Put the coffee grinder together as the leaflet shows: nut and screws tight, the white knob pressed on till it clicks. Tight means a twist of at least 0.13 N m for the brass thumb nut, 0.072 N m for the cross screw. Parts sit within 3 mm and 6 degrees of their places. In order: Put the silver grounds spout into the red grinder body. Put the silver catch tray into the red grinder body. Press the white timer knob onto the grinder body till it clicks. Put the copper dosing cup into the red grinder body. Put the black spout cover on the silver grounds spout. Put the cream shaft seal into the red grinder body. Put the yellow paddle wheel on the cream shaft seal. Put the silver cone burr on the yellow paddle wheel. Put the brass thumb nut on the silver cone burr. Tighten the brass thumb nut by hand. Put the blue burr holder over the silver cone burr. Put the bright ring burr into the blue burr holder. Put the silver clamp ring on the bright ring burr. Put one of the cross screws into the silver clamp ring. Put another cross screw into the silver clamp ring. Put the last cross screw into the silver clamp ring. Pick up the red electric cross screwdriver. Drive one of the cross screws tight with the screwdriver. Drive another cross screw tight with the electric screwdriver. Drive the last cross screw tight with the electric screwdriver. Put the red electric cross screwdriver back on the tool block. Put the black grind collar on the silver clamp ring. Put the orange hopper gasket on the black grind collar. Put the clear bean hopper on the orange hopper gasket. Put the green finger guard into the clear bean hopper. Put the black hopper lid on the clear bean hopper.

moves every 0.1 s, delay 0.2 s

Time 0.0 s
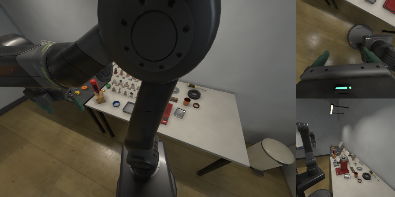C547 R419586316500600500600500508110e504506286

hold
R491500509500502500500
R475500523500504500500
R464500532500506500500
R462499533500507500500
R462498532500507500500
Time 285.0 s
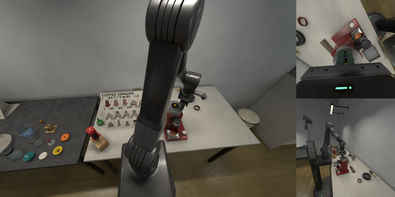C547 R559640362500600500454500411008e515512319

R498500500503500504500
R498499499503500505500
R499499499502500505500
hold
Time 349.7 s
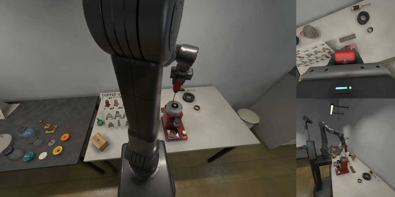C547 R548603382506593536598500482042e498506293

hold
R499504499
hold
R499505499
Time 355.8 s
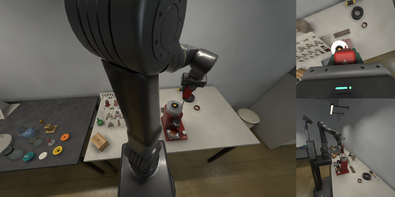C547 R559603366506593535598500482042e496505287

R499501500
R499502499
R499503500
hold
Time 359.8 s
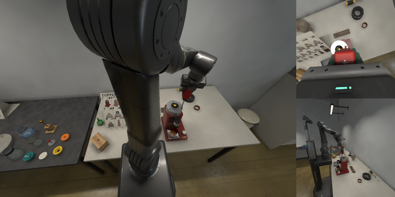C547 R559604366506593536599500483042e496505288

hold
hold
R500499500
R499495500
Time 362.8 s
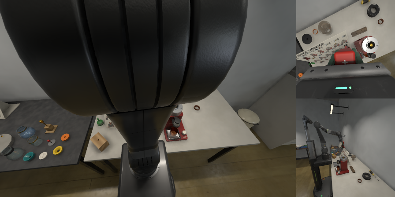C547 R502597377511593534596499472042e500506272

R455504495499503501500
R455506492499503501500
R456510487500504501500
R458512481500505500500
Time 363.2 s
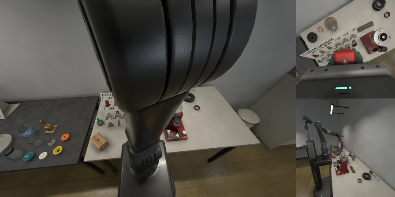C547 R484599375512593534594500467042e502506276

R461514477499505500500
R464515475499505501500
R465515474499505501500
R466515473499505501500
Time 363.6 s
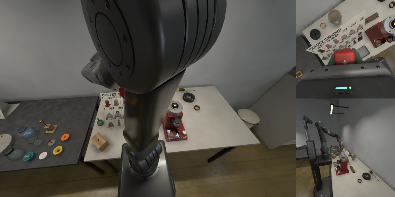C547 R464605366515593532591500459042e501506283

R466516473499505501500
R465516473499505500500
R464515473499505500500
R465515473499505501500
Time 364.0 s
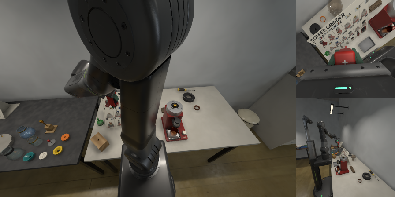C547 R448612354516594531588500453042e495505288

R467517473499505501500
R468520474499505500500
R469523476500504500500
R471527477500504501500
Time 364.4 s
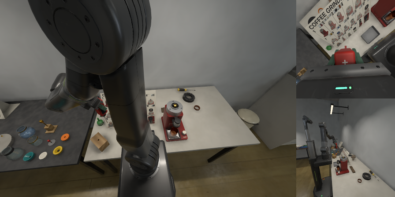C547 R433619343519594530584500446042e481506291

R474530477499504501500
R479530480499503500500
R484528485499503500500
R491525490
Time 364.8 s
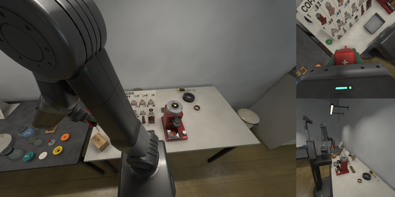C547 R421630334520594529581501442042e468509292

R495522495
R498517498
R500512500
R501506500
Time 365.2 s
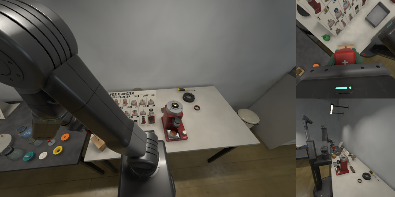C547 R416643329521594528580500439042e454514292

hold
hold
hold
hold
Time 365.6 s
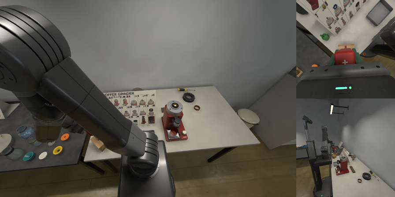C547 R416645329521594528580500439042e452515292

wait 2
R502499501
hold
R502498501
hold
R501499500
hold
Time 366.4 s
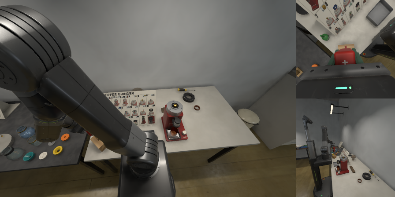C547 R416645329521594528580500439042e452515292

R501500500501500499500
R501500501
R501502501501500500500
R501503500
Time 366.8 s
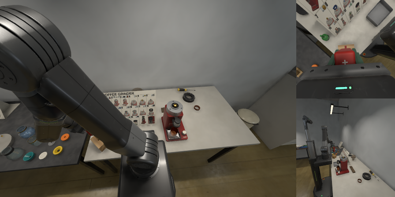C547 R416646329522593528580500440042e451515292

R501504500
R501505500
R501507500
R501509499
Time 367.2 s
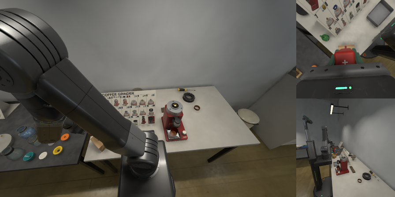C547 R416648329522593529580500439042e449516293

R501512499
R500514500
R501516500
R501516500
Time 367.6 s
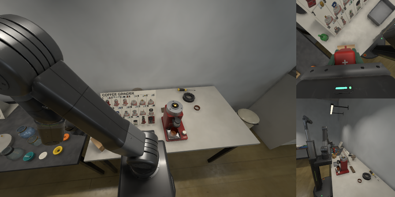C547 R416653329522593529580500439042e444519293

R501513500
R502509500
R502507500
R501505500
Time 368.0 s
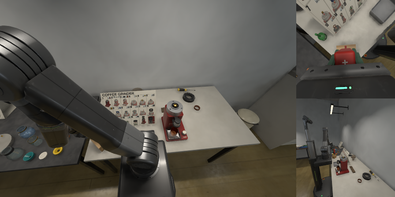C547 R416660329522593529580500439042e438523294

hold
hold
R501499500
hold
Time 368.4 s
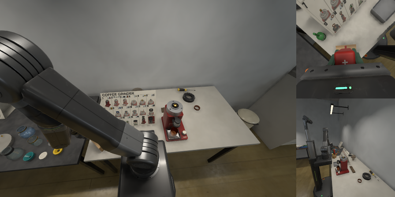C547 R416662329522593529580500439042e437524294

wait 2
R501500500
R501501500
R500502500
hold
R501500500
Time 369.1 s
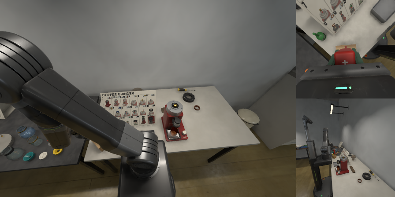C547 R416663329522593529580500439042e436524294

hold
hold
hold
R501499500500500500514
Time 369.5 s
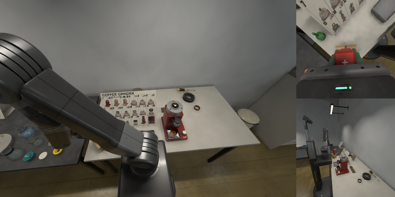C547 R416663329522593529580500439042e435525294

R501499500500500500506
hold
hold
R501500500500500500510
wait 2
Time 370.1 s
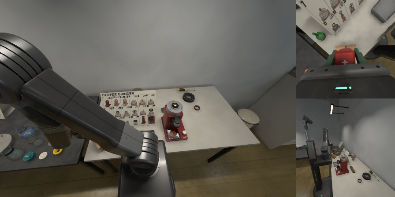C547 R416663329522593529580500439048e435525294

hold
hold
hold
R501493500
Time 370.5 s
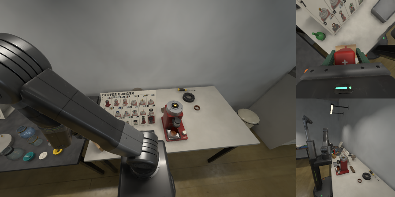C547 R416663329522593529580500439066e435525294

R501481500
R501468500
R502458501
R505454504500501500500
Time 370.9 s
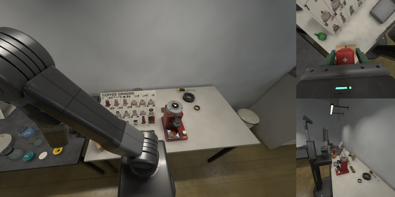C547 R416658329522593529580500439066e439522294

R510456510499502500500
R511468511499503501500
R506485506
hold
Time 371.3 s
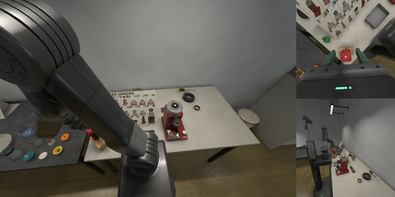C547 R419638332521594527578501437066e460512293

hold
hold
R514492514499503501500
R526484528497507502500
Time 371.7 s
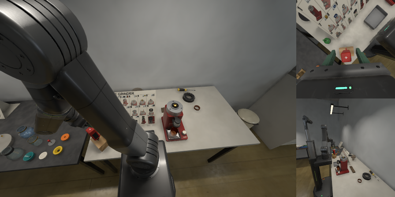C547 R420637333521594527578501437066e461512293

R531481533497509503500
R530482533497509503500
R530482532498508503500
R531481531498508503500
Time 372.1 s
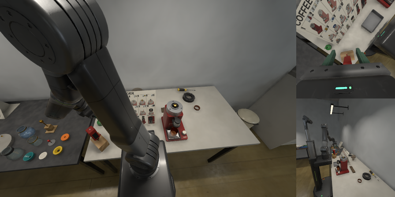C547 R431630346520596520569500428066e473508297

R531482530498508503500
R532484530497508503484
R535487529498509502500
R539491528499511502500
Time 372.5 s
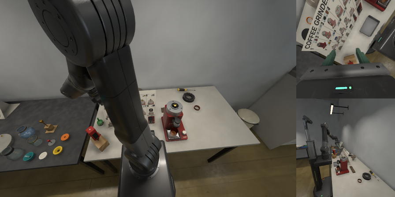C547 R445622359517598514560500420066e482507298

R542496524500511502500
R543500520500511502500
R544500519500512502500
R545499519500512502500
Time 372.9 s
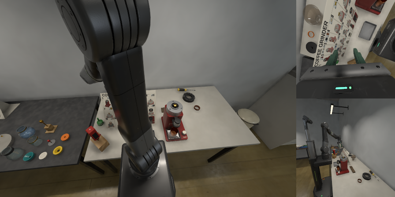C547 R463620369515598509546501411050e487506299

R545500519500512501500
R545502519500511501500
R545503518500511502500
R546502517500512502500
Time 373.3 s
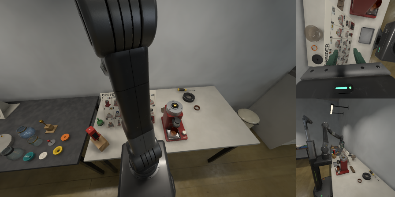C547 R482620378513599506529502404050e489507302

R545502518500512501500
R544502518499511501500
R544502518499511502500
R544503517500512502500
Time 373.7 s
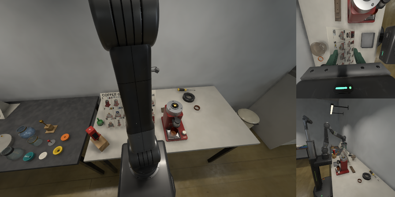C547 R502621385511599503512501401050e492508310

R544502517500512501500
R544502517500512501500
R544503518500512502500
R544505518500511502500
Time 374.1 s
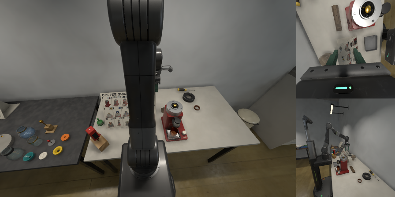C547 R521622393507600500493501400050e498510320

R543509518500510501500
R541514518500509500500
R538519519500508500500
R535522520501507500500
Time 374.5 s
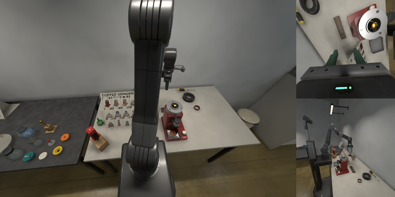C547 R540626401505600499478500403050e506516332

R535523520501507500500
R535522520501508501500
R535523519501508501500
R535523519501508500500
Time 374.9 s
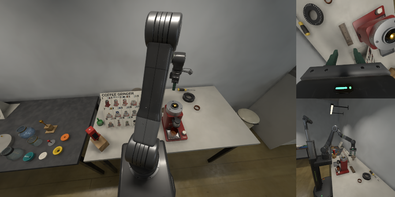C547 R556637410503600499466500406050e516525346

R536522519501508500500
R537522520501507500500
R537522519501507500500
R536523518501508500500
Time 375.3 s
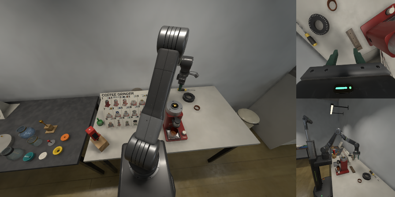C547 R571646418502600499457500410050e524534354

R535524518501508501500
R535526518501507501500
R530530515501506500500
R524536512501504499500
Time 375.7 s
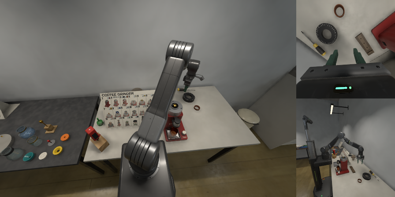C547 R587657426500600500446500416050e535549364

R517540509
R512543507
R508540506
R506536505500500500500
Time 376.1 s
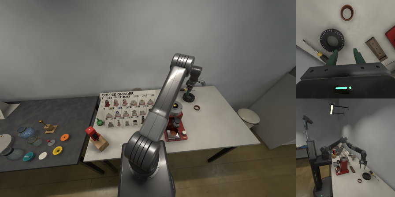C547 R598676432500600500442500418050e545570373

R505529504
R505524503
R504516501
R502510500
